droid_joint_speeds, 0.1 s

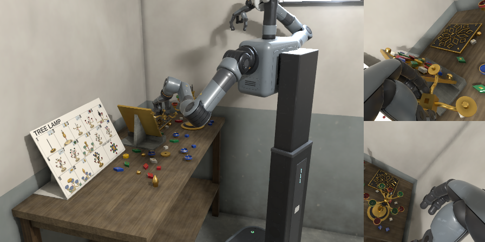R joints 26 94 27 128 104 -97 40, 422 -290 643, 1 1 -100, 99 16 1, 58, tips 17 10 123, 27 84 124, 6 84 124, -13 40 66. L joints 1 52 -21 125 26 -67 45, 515 254 220, 0 -8 -100, -100 0 0, 25, tips 17 -26 123, 25 -67 124, 6 -68 124, -14 -43 56. Torso joints 829. Base. Camera -783 1437 810, 66 -67 -34, -72 -69 -2

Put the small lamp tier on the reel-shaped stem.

[0.00, 0.01, 0.00, 0.00, 0.00, 0.00, 0.01, 0.40, 0.000, 0.000, 0.000, 0.000, 0.000, 0.000, 0.000, 0.000, 0.000, 0.000, 0.000, 0.000, 0.57, -0.29, -0.39, -0.04, -0.07, -0.33, 0.08, 0.89, 0.000, 0.000, 0.000, 0.000, 0.000, 0.000, 0.000, 0.000, 0.000, 0.000, 0.000, 0.000, 0.000, 0.000, 0.000, 0.00]
